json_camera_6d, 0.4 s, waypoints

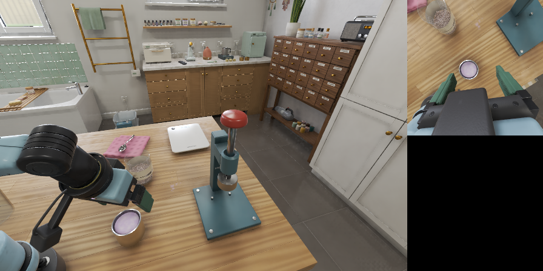R -170 144 383, 6 59 81, 99 9 -14, 94. Camera 486, 0 -83 -55
{"arm": {"position": [-0.170, 0.144, 0.383], "rotation": [0.157, -0.806, 0.571, 0.985, 0.090, -0.144], "gripper": 0.094}}

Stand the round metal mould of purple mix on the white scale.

{"arm": {"position": [-0.195, 0.195, 0.415], "rotation": [0.022, -0.804, 0.594, 1.000, 0.011, -0.022], "gripper": 0.094}}
